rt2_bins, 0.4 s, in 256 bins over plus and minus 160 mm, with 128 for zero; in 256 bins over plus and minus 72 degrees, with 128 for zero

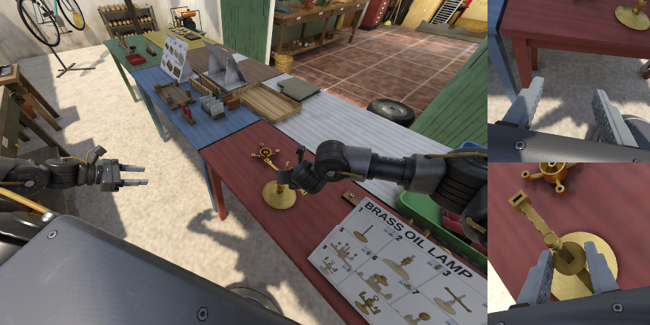R 577 32 150, 55 31 -77, 48 -88 0, 35. L 364 515 180, 63 -53 -57, -64 -77 0, 56. Base. Camera 125 28 706, 62 24 -75, 36 -93 0

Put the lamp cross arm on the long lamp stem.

0 128 128 103 128 128 128 254 128 128 128 128 128 128 126 128 128 128
